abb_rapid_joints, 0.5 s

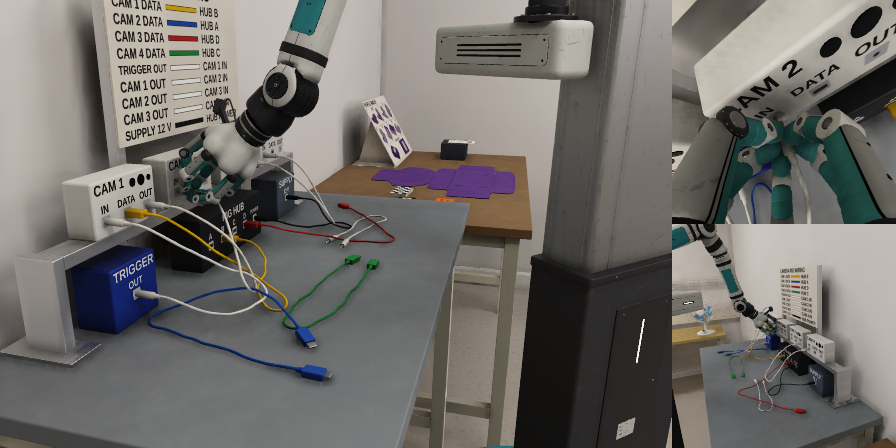R joints -80 58 100 -129 31 -23, 277 635 170, 51 54 -67, -46 -49 -74, 12, tips 0 -13 142, 10 -3 141, 11 10 143, -10 10 143, -10 -3 141. Torso joints 930. Base. Camera -701 872 401, 85 -45 -29, -47 -88 0
MoveAbsJ [-79.7,57.8,100.5,-129.0,31.2,-22.8], vmax, fine, tool0;
g_MoveTo 12.0;
Set_thumb [0.0,-13.0,142.3];
Set_index [10.3,-3.5,140.6];
Set_middle [10.6,10.1,143.2];
Set_ring [-10.3,10.0,142.8];
Set_little [-9.8,-3.4,140.8];
Set_torso [930.0];
Set_base [0.0,0.0,0.0];

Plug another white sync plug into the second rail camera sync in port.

MoveAbsJ [-79.5,58.1,99.9,-129.5,31.4,-22.6], vmax, fine, tool0;
g_MoveTo 0.1;
Set_thumb [0.0,-12.0,142.3];
Set_index [8.4,-2.5,139.8];
Set_middle [4.6,5.3,139.2];
Set_ring [-3.7,5.5,139.5];
Set_little [-7.7,-2.4,139.8];
Set_base [0.1,-0.2,0.0];
